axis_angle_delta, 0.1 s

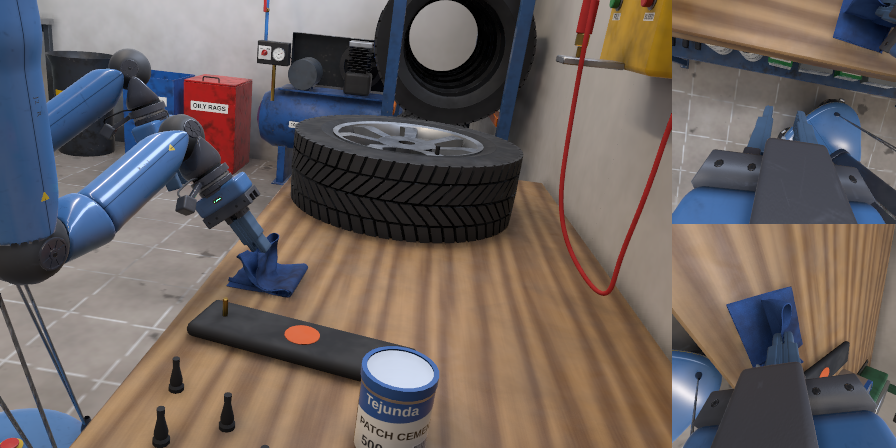R 459 -154 58, 45 -45 -77, 49 -60 63, 3. L 416 97 107, 29 -29 -91, -71 -71 0, 32. Camera -23 -949 454, 59 73 -35, 79 -60 9

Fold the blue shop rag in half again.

right position: -1.0 1.1 -1.6; rotation: -0.74 -0.67 0.00 1.4; gripper: 0.4
left position: 0.0 0.0 0.0
